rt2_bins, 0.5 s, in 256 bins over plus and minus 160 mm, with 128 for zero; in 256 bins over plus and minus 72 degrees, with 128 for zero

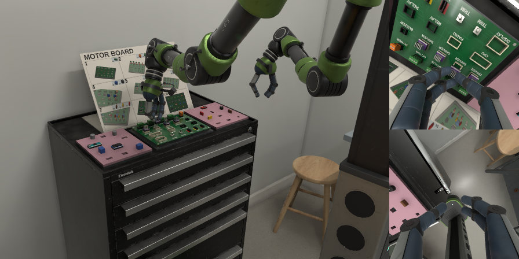R 482 -419 88, 0 0 -100, -54 -84 0, 26, tips 0 -22 145, 12 21 147, -12 21 147. L 637 38 66, 6 -13 -99, -34 93 -15, 0, tips 0 10 145, 12 -13 147, -12 -2 144. Base. Camera -286 844 593, 61 -67 -43, -73 -68 3

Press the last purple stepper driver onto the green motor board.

0 128 128 128 128 128 128 203 128 128 128 128 128 128 128 128 128 128 129 125 128 129 128 255 128 129 129 128 129 127 128 128 128 128 128 128
